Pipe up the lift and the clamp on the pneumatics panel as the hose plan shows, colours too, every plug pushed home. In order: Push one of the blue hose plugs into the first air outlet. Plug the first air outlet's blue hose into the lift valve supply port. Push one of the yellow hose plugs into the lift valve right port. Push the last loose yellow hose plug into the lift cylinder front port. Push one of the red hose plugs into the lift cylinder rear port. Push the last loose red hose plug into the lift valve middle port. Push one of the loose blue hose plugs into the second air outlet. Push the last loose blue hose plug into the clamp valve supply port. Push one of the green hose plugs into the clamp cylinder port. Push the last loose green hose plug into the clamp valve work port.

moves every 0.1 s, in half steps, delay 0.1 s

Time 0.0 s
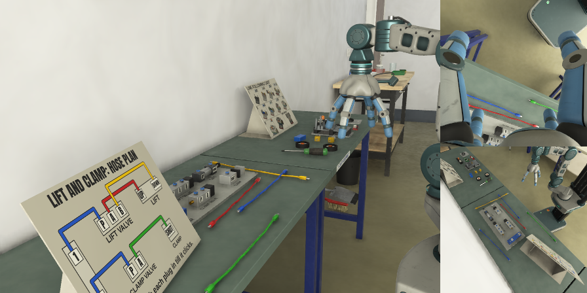C515 R601569552500600500431500428160t500407658i593500658m500593658r407500658e640513493

hold
B504500499
B513500497
B525500495
B537500492
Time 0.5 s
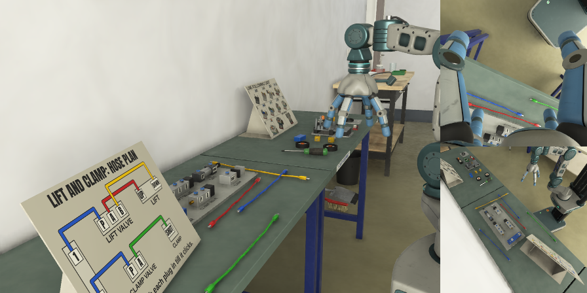C515 R598569556500600500430500428160t500407658i593500658m500593658r407500658e637513497

B547500490
B554499488
B559499487
B561499488
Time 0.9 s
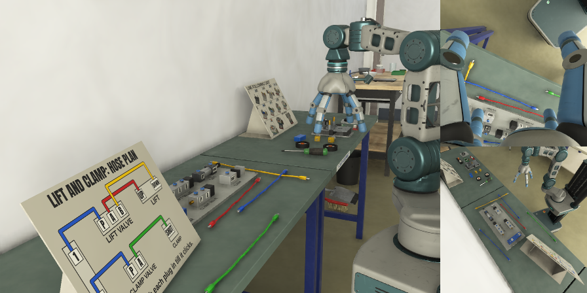C515 R585569574500600500428500431160t500407658i593500658m500593658r407500658e622513514

B561499489
B558499489
B551500490
B542500492
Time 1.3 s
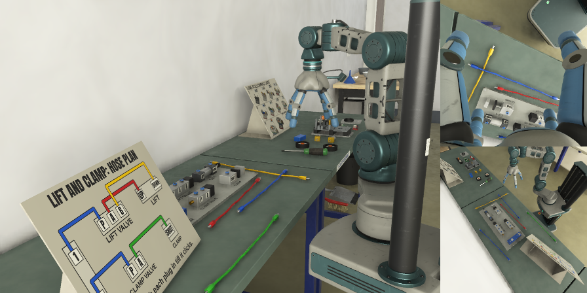C515 R573569593500600500425500433160t500407658i593500658m500593658r407500658e610513529

B532500493
B521500495
hold
hold
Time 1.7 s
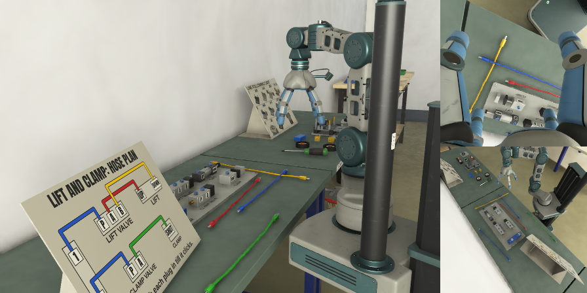C515 R566569603500600500424500435160t500407658i593500658m500593658r407500658e601513540

hold
hold
hold
hold
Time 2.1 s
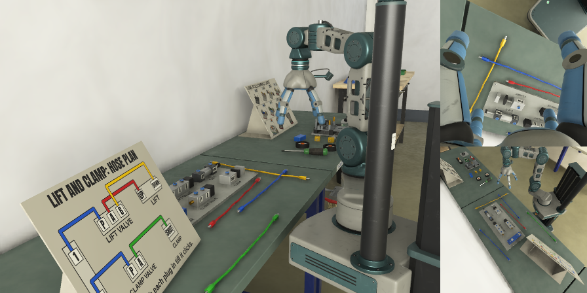C515 R567569602500600500424500435160t500407658i593500658m500593658r407500658e601513540

R488502496500504500500t500506500i494500500m500494500r506500500e486500498
R475506490500510502500t500512500i488500500m500488500r512500500e477500505
R456512483498516502500t500512500e472500510
R443516477495524503500t500511499i489500499m500489499r511500499e473500508
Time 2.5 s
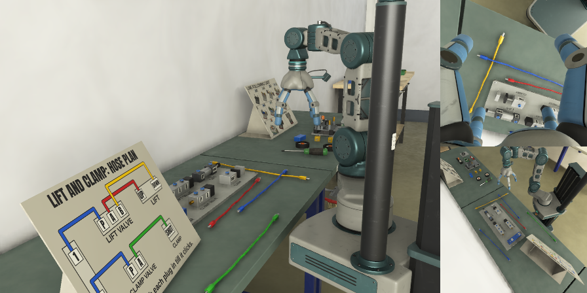C515 R563569601499600500421499439151t500415658i585500658m500585658r415500658e598513540

R422524468493530505500t500511500i489500500m500489500r511500500e469500503
R407528460493536505500t500511500i489500500m500489500r511500500e467500501
R397530456493540505500t500512500i488500500m500488500r512500500
R394528454493542507500t500512500i489500500m500489500r511500500
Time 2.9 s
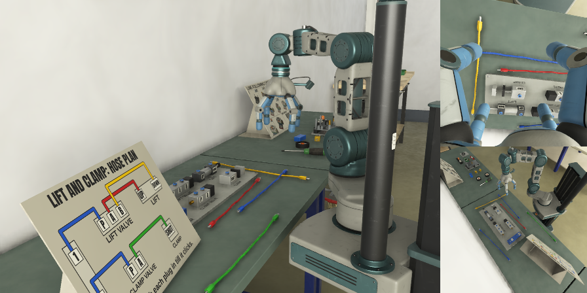C515 R545574593496600496409495460125t500429658i573500658m500573658r427500658e592512541

R392528453491544509500t500512500i489500500m500489500r511500500
R392528453488544510500t500512500i489500500m500489500r511500500
R392528453486544512500t500512500i489500500m500489500r511500500
R394526452486544514500t500512500i488500500m500489500r512500500
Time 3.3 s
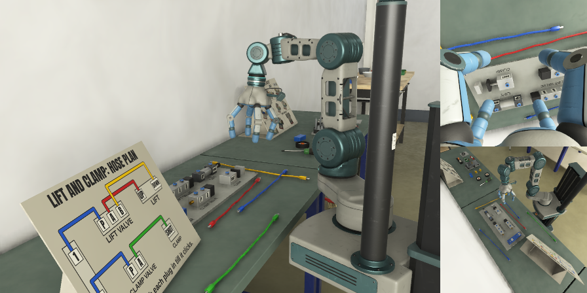C515 R519581582487599491401487496094t500446658i558500658m500558658r442500658e580513542

R396528452483544516500t500512500i488500500m500488500r512500500
R396528454481544517500t500512500i488500500m500488500r512500500
R395528456480544515500t500505500i488500500m500488500r512500500
R394524454478542511500t500506500i489500500m500489500r511500500
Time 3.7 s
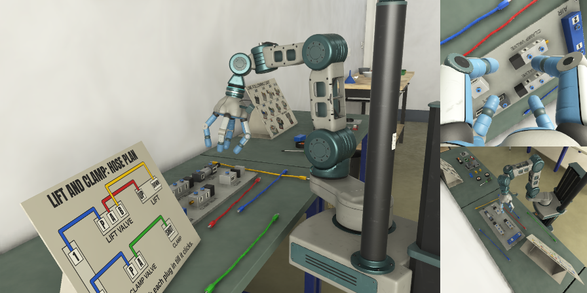C515 R499586572475596486406479527069t500459658i547500658m500547658r453500658e573513543

R392522453476540509500i494500500m500494500r506500500
R390520453475538506500t500503499i497500499m500496499r503500499
R392522453471536504500t500508498i489500497m500489497r511500497
R392522453467536501500t500501500i499500500m500498500r501500500
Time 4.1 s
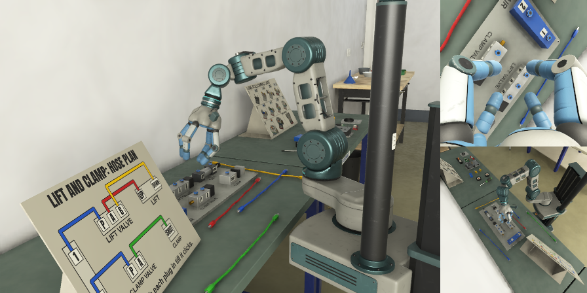C515 R472592560465591476421486560054t500464657i537500657m500537657r463500657e554515546

R392522451465534501500t500499500
R390522451468534499500t500496501i504500501m500504501r496500501
R390524449468534497500
R393524448466532495500
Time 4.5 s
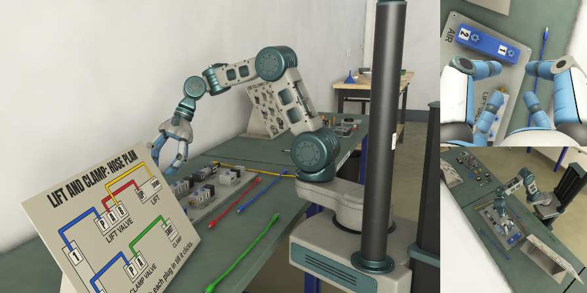C515 R452596550460585465437502577055t500463657i537500657m500537657r463500657e540520549

R397526448465532491500
R399530448465532489500
R401532449467530489500
R406530452469528489500
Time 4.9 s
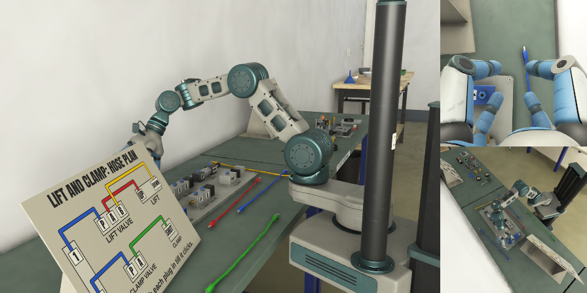C515 R429602538458578454458528586056t500463657i538500657m500537657r462500657e520531550

R421526460473526492500
R434522466477520494500
R453514477484514496500
R468512487490510497500
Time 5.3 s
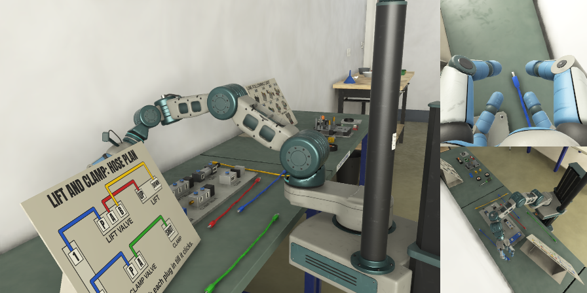C515 R412608528456572447476547585056t500463657i538500657m500537657r462500657e504549549

R483504493494506499500
hold
hold
R500500502
